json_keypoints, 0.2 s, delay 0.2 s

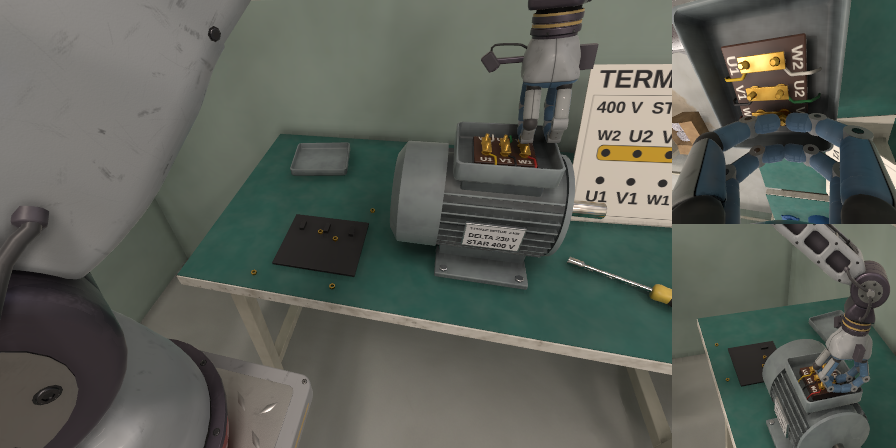R 783 -373 228, -17 -11 -98, 98 -9 -16, 5, tips 18 -11 131, 18 10 131, -18 6 129, -18 -6 129. Base. Camera 225 -214 535, 70 23 -68, 25 -96 -7
{"arm": {"points": [803.4, -360.2, 345.6, 770.8, -372.1, 230.1, 795.0, -374.3, 226.1], "thumb": [18.0, -10.8, 130.7], "index": [18.4, 9.8, 130.5], "middle": [-18.4, 6.0, 129.4], "ring": [-18.4, -6.4, 129.2]}, "base": [0.0, 0.0, 0.000]}

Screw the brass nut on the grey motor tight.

{"arm": {"points": [800.9, -364.7, 344.5, 767.8, -367.7, 228.7, 786.1, -375.1, 225.5], "thumb": [18.1, -6.6, 128.3], "index": [18.4, 5.4, 128.7], "middle": [-18.4, 2.3, 127.6], "ring": [-18.4, -2.9, 127.4]}, "base": [-0.2, 0.0, 0.000]}
